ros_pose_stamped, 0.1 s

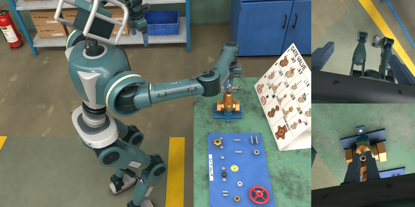R 549 -249 109, -11 -15 -98, 80 -59 0, 12. L 314 161 287, 0 0 -100, 0 -100 0, 110. Base. Camera -250 -1054 1196, 31 62 -72, 84 -53 -9
right_pose: {position: {x: 0.5487, y: -0.2494, z: 0.1091}, orientation: {x: 0.889, y: 0.448, z: -0.084, w: 0.041}}
right_gripper: {position: 0.0121}
left_pose: {position: {x: 0.3136, y: 0.1607, z: 0.2866}, orientation: {x: -1.000, y: -0.001, z: -0.001, w: 0.000}}
left_gripper: {position: 0.1100}
base: {forward: 0.0000, left: 0.0000, turn_left: 0.000}

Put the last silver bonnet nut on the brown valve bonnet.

right_pose: {position: {x: 0.5495, y: -0.2500, z: 0.1066}, orientation: {x: 0.889, y: 0.448, z: -0.084, w: 0.042}}
right_gripper: {position: 0.0000}
base: {forward: -0.0002, left: -0.0001, turn_left: 0.000}
